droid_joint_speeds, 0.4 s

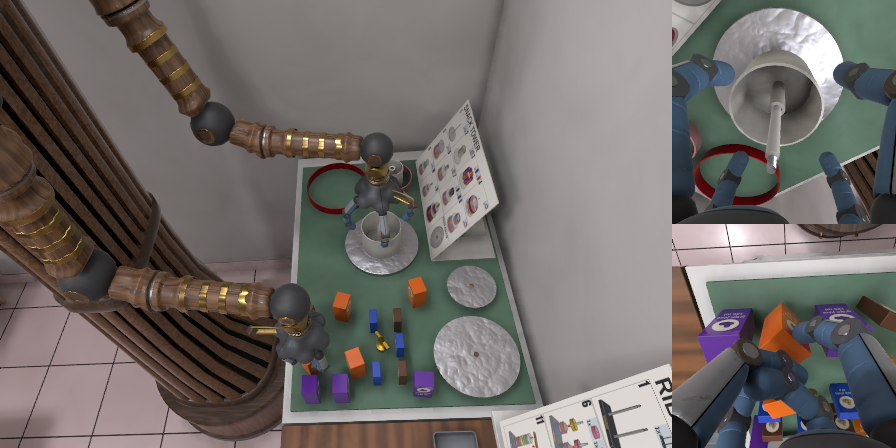R joints 8 -13 -1 99 0 -88 -50, 430 -278 107, -1 1 -100, 73 68 0, 0, tips 0 19 149, 25 1 179, 0 -23 112, -28 1 179. L joints -28 14 18 76 -4 -89 109, 627 100 148, 0 0 -100, 14 -99 0, 136, tips 0 78 178, 78 0 179, 0 -78 179, -78 0 179. Torso joints 703. Base. Camera 602 -698 1195, -8 60 -79, 100 0 -9

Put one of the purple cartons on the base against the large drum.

[0.01, 0.00, 0.00, 0.00, 0.00, 0.01, 0.06, 1.00, 0.000, 0.000, 0.000, 0.000, 0.000, 0.000, 0.000, 0.000, 0.000, 0.000, 0.000, 0.000, 0.00, 0.00, 0.00, 0.00, 0.00, 0.00, 0.01, 0.30, 0.000, 0.000, 0.000, 0.000, 0.000, 0.000, 0.000, 0.000, 0.000, 0.000, 0.000, 0.000, 0.000, 0.000, 0.000, 0.000]
